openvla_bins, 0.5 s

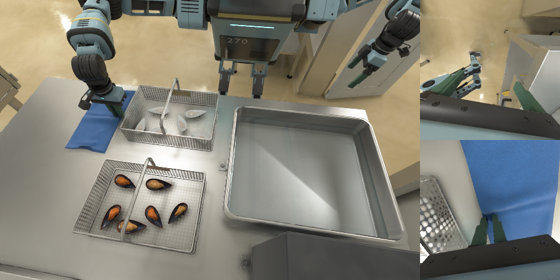R -350 -102 771, 1 53 85, -99 -13 9, 14. L 566 -260 808, -19 46 87, -33 80 -49, 110. Camera 1514, -1 -52 -85

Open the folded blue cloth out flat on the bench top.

123 127 128 128 128 128 0 128 128 128 128 128 128 255
